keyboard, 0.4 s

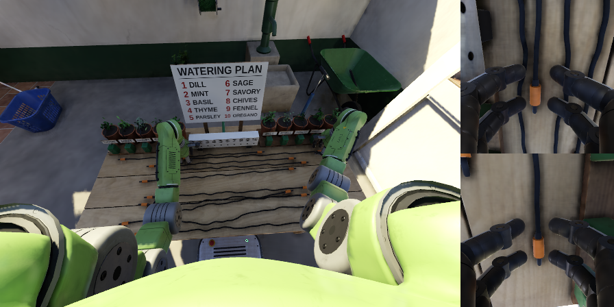R 484 703 463, 0 99 10, -5 -10 99, 22, tips 18 -19 147, 18 19 146, -18 19 146, -18 -19 146. L -226 703 415, 3 99 14, 6 14 -99, 22, tips 18 19 146, 18 -19 146, -18 -19 146, -18 19 147. Base. Camera 741, 0 85 53, 100 0 0

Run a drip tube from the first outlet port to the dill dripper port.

R> f2 L> d1 f2
